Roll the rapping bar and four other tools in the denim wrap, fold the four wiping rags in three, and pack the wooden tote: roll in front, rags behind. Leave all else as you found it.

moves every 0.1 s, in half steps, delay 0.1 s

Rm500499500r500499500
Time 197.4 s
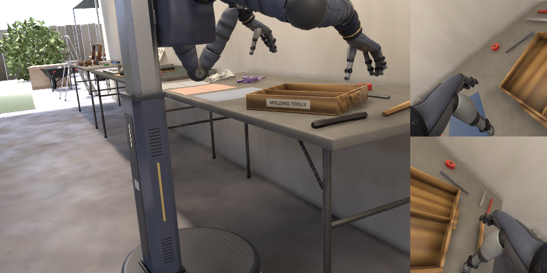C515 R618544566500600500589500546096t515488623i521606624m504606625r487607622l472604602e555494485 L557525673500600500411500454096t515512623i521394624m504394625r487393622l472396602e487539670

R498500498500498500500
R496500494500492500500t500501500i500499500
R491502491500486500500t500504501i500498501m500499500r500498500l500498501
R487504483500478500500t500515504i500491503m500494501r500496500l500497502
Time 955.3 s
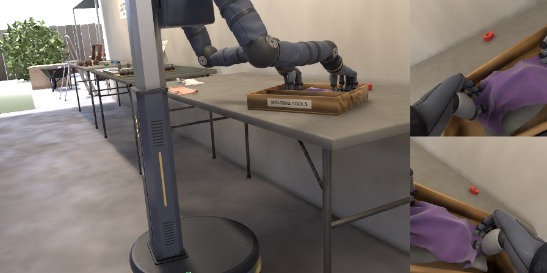C515 R617566614506597525579480558009t516534625i521557626m504559625r488557622l472559609e536518534 L584568645509599492435500424013t515467624i521440625m504439625r488442622l472441609e500527680

Rt500509497i500494498m500498499r500494500l500494500 Lt500497499i500501500m500501500r500502500l500502500
Rt501515495i500491497m500497498 Lt501490496i500505498m500503499r500504500l500503500
Rt501515495i499492497m500496498 Lt501484494i500508497m500504498r500504500l500504500
Lt501485495i500508498
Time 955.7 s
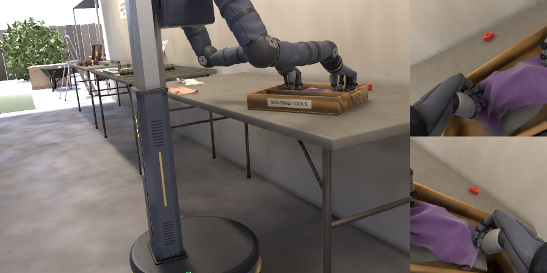C515 R617566614506597525579480558000t515543622i521552624m504556624r488552622l472554609e536518534 L584568645509599492435500424002t516460623i521444624m504443625r487445622l472443609e500527680

Ri499494498 Lm500503499
hold
Ri500492498m500499500r500499500 Li499508497r500501500
Ri500492497l500499500 Lt501489496m500503499
Rt502509497m500498500 Ll500501500
Rr500499500
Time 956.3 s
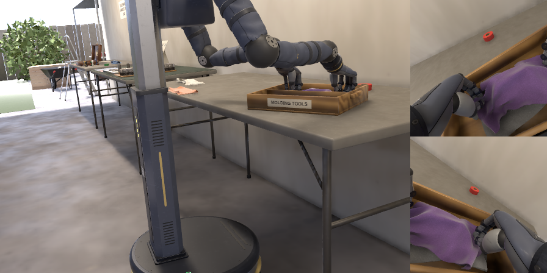C515 R617566614506597525579480558000t514544622i521552625m504553624r488550622l472552609e536518534 L584568645509599492435500424000t516458623i521443625m504444624r488448622l472446609e500527680

Rl500499500 Li499509497
Rt502509496i499492497 Lt501488495
hold
Rr500499500 Lr500501500
R500498500
R500496500498498502500i500491497 L498496500
R502492500 L498490500
R502488500496496502500m500498500 L498486500502500500500
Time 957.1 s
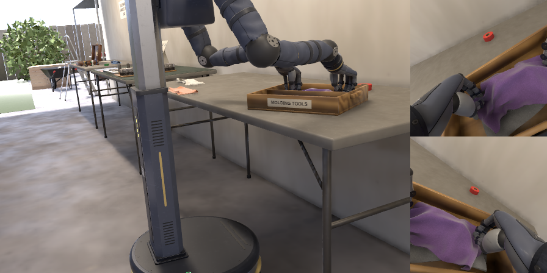C515 R617565614505597524578481559000t514545622i521552625m504553624r488549622l472551609e537518534 L584567645509599492435500424000t516458623i520443625m504444624r488449622l472446609e500527680

R500484502494496502500t502509497l500499500 L498484500
R502482502494496502500 L498482498502500500500
R502480502494496502500t502510496m500498499 L498480498502500500500
R500500500500500500500i499491497r500499500 L500500500500500500500
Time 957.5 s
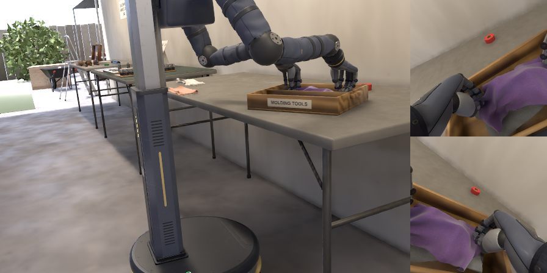C515 R617562614503598521577484562000t514545622i522552625m504552624r488549622l472551609e539517534 L584564645509599494435501424000t516458623i520443625m504445624r488449622l472446609e500526680

Rl500499500
hold
Rt502510496i498491496
hold
hold
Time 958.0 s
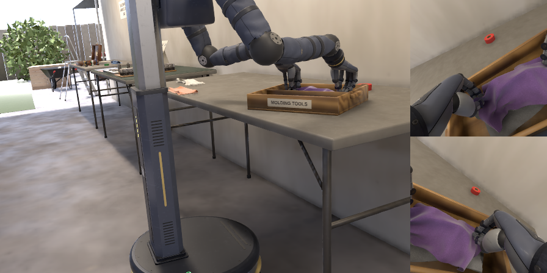C515 R617563614503598521577484561000t514545622i521551625m504552624r488548622l472550609e539516534 L584564645509599494435501424000t516458623i520443625m504445624r488449622l472446609e500526680

Rt503508497i499493497r500501500l500501500
Rt502501500i500498499m500501500r499505500l500505500
R500500502498500502500t501491502i500508501m500507501r500507500l500510501
R502498502t501493502i500504500m500504501r500507500l500507500
R504498502496500502500t501487502i500510501m500510501r500512500l500511500
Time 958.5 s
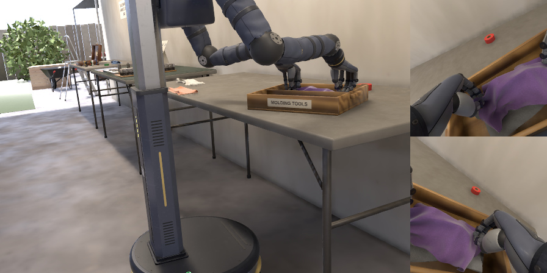C515 R617563614503598521577485562000t515541623i521555626m504556625r487553622l472557610e539516534 L584564645509599494435501424000t516458623i520443625m504445624r488449622l472446609e500526680

R506498502496500502500t500496501i500503500m500502501r500505500l501503499
R506498502496500504500t500491500i500509499m500509500r500510500l501507500
R504498500t500498500i500502499m500501500r500502500l500502500
R504498502496500502500t500492500i500508500m500508500r500508500l500509500
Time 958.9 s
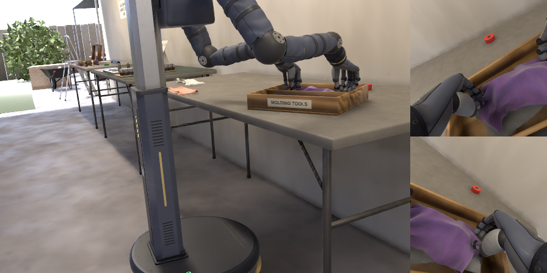C515 R618562614500598518578488562017t515531624i521563625m504563625r488563622l473564609e541516535 L584564645509599494435501424000t516458623i520443625m504445624r488449622l472446609e500526680

R502500502496500502500t500494500
R500504502
R498510500498500502500
R500514500
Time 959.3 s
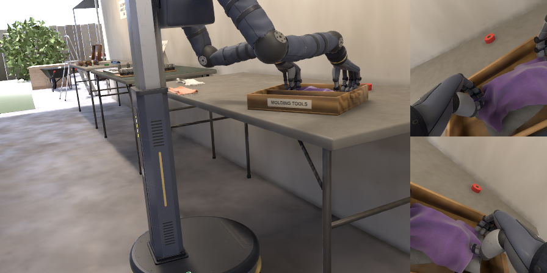C515 R619563614499599517578490562029t515525624i521569626m504569626r488569622l473571609e543516536 L584565645509599494435501424000t516458623i520443625m504445624r488449622l472446609e500526680

R500520500
R500518500
R500514500
hold
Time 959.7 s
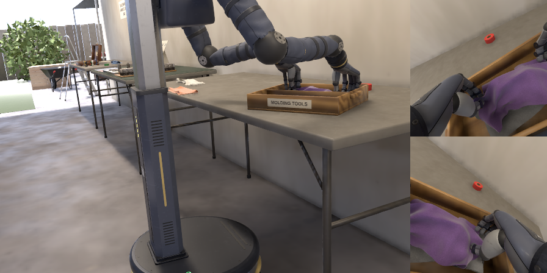C515 R619566614498599516578491562030t515525624i521569626m504569626r488570622l473571609e543516537 L584564645509599494435501424000t516458623i520443625m504445624r488449622l472446609e500526680

hold
hold
R500502500496500504500
R500504500493500509500t500501500i500499500m500499500r500496500l500497500
R500504500t500507499i500495499m500498499r500493500l500494500
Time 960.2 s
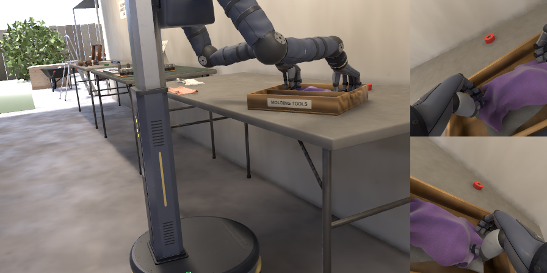C515 R619567614497599515578493562030t515525624i521569626m504569626r488570622l473571609e543516538 L584564645509599494435501424000t516458623i520443625m504445624r488449622l472446609e500526680

R498504498498500502500t501513497i500492498m500496499l500494500
R494504496t501517495i500491497m500495498l500496500
R494500494t501508498i500496499m500497499r500498500l500497500
R496500494t500498501i500500501m500499500
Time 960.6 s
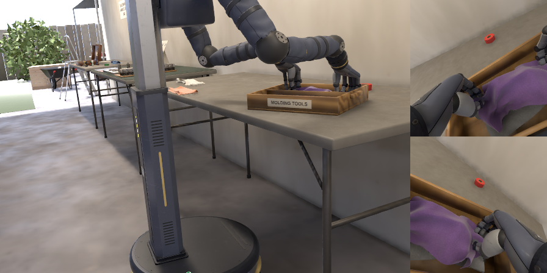C515 R618568614494599513578496562012t516536622i521562624m504566624r488563622l473565609e544516539 L584565645509599494435501424000t516458623i520443625m504445624r488449622l472446609e500526680

R496500496t499495502r500498500
R496502498t499498501i500500501m500499500l500498500
R496500498t500501500i500498499m500498500r500498500l500498500
R496500496t500502500l500498500
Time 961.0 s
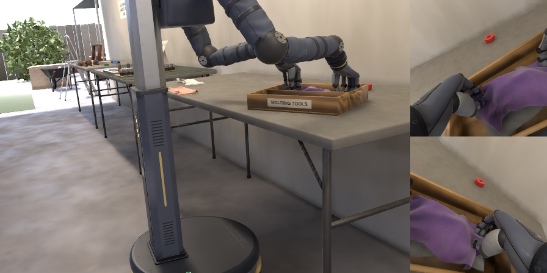C515 R617568613495599513578496562012t516536622i521562625m504564624r488561622l473563609e543516537 L584564645509599494435501424000t516458623i520443625m504445624r488449622l472446609e500526680

Rt500502500i500498500r500498500
Rm500499500l500499500
Rt500502500i500498500m500498500l500499500
Rt500503499i500497499r500498500l500498500
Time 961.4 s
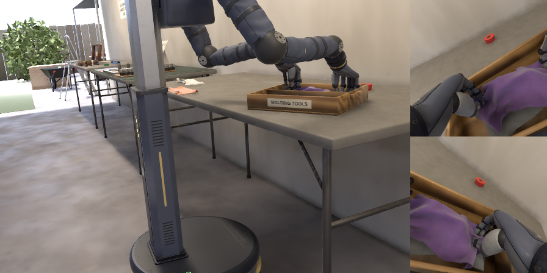C515 R617568612494599513578496562006t516539622i521559624m504562624r488559622l473561609e543516537 L584564645509599494435501424000t516458623i520443625m504445624r488449622l472446609e500526680

Rt500503499i500497499m500498500
Rt500503499m500498500l500498500
Ri500498500
Rt500502500i500498500r500499500
Rt500503500i500497500m500498500l500499500
Rt500503499i500497499r500498500
Rt500504499i500496499m500497500l500498500
Rt500505498r500498500
Ri500496499
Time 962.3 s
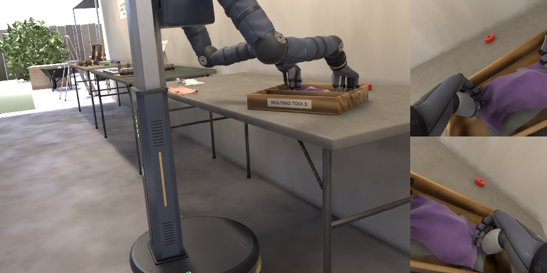C515 R617568613494599513578496562000t516542622i521556624m504558625r488555622l473557609e543516537 L584564645509599494435501424000t516458623i520443625m504445624r488449622l472446609e500526680

Rt500506498i500495498m500498499l500499500
R500496500t500507498 L498498500
R500492502500498500500m500497499r500499500 L498494500
R502484504500496498500i499494498l500499500 L498490502
R502478504500496498500t500507497 L498486502502500500500
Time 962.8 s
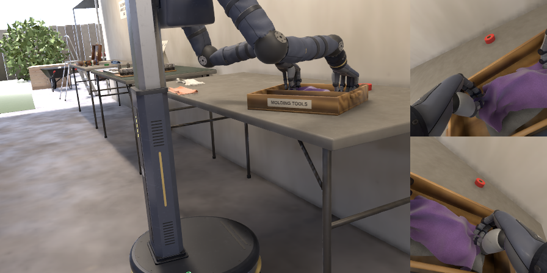C515 R617567613494599513578496563000t516543622i521557624m504556624r488554622l473556609e543516537 L583564645509599494435501424000t516458623i520443625m504445624r488449622l472446609e500527680

R504474504500496498500t500508497i499493498 L498482502
R504472504500496496500m501498499 L500482500502500498500
R502472504500496496500i500492498r500499500 L500482500
R502476504502496498500t501509496l500499500 L498484500502500500500
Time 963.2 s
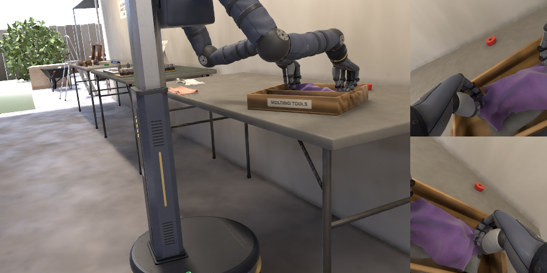C515 R618562614496599512576494565000t516543622i521557625m504556624r488553622l473555609e544515536 L583560646510599495435503424000t516458623i520443625m504445624r488449622l472446609e500526680

R502482502t501510496m500497499 L498488500
R502488502i499492497 L500492500
hold
Rr500499500
